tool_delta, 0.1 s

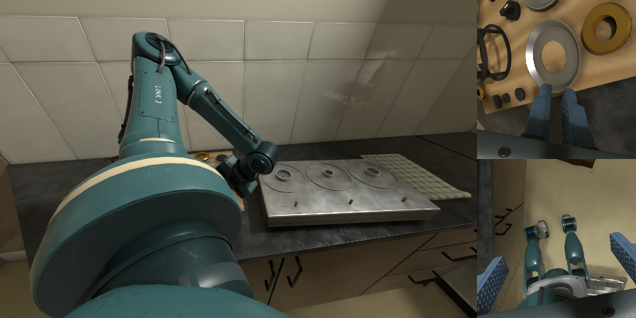R 377 12 4, 0 100 0, 50 0 -87, 110. L -57 361 368, -55 77 33, 65 64 -41, 13. Base. Head 60 34. Camera 491, 0 56 83, 100 0 0

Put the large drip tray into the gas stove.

R500500500 L498502518504499497500 B500500500
